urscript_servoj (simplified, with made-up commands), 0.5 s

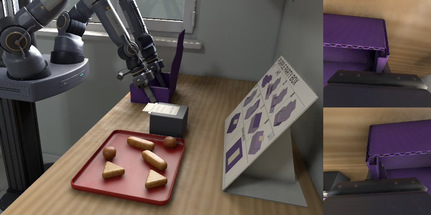R joints -45 64 -33 100 -21 3 46, 551 -29 25, 50 1 -87, -5 100 -1, 9. L joints -22 52 -33 109 -43 -5 47, 539 211 20, 47 2 -88, -4 100 0, 20. Torso joints 560. Base. Camera 817 -1092 437, -19 90 -38, 97 23 5
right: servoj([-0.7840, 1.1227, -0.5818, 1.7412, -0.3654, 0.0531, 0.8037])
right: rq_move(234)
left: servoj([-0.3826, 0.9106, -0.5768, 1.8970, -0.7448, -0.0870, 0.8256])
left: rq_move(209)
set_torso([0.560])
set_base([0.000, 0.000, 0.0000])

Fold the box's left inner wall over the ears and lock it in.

right: servoj([-0.7995, 1.1349, -0.6024, 1.7497, -0.3615, 0.0419, 0.8101])
right: rq_move(239)
left: servoj([-0.4153, 0.9196, -0.6252, 1.9167, -0.7110, -0.1467, 0.8129])
left: rq_move(228)
set_torso([0.559])
set_base([0.000, 0.000, -0.0002])
